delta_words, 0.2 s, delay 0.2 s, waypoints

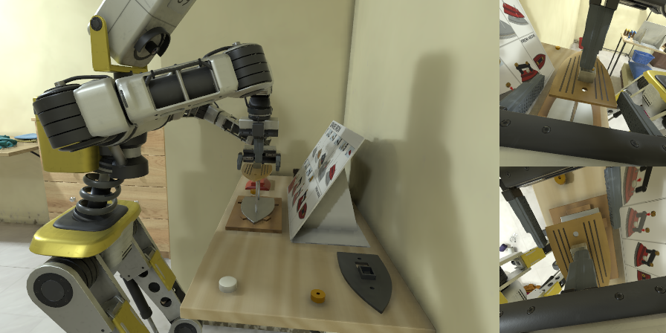R 30 199 893, 1 100 10, 99 0 -11, 0. L 32 233 930, -7 20 -98, -100 0 8, 110. Base. Camera 363, 0 24 97, 100 -2 0

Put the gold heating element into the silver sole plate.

R right 1 down 5 tipaway 0 L right 1 away 1 close 4 B500500500
